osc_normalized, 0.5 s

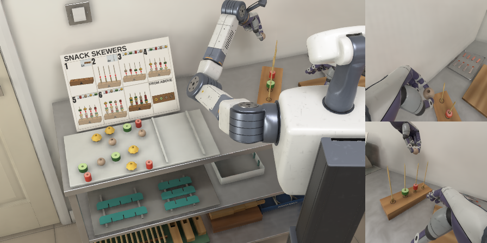R 536 -93 153, -3 48 -88, 94 32 14, 96, tips 15 -12 123, 21 106 124, 4 106 125, -13 107 122, -28 104 102. L 708 110 250, -7 -50 -86, -99 14 0, 11, tips 15 -28 124, 15 -65 126, 6 -44 66, -10 -42 59, -22 -40 53. Base. Camera -840 372 1261, 72 3 -69, 2 -100 -1

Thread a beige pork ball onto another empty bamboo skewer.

[0.000, 0.000, 0.000, 0.000, 0.000, 0.000, -1.00, 0.000, 0.000, 0.000, 0.000, 0.000, 0.000, 0.000, 0.000, 0.000, 0.000, 0.000, 0.000, 0.000, 0.000, 0.000, 0.138, -0.240, -0.017, -0.001, -0.002, -0.072, 1.00, 0.000, 0.000, 0.000, 0.000, 0.000, 0.000, 0.000, 0.000, 0.000, 0.000, 0.000, 0.000, 0.000, 0.000, 0.000, 0.000, 0.000, 0.000]
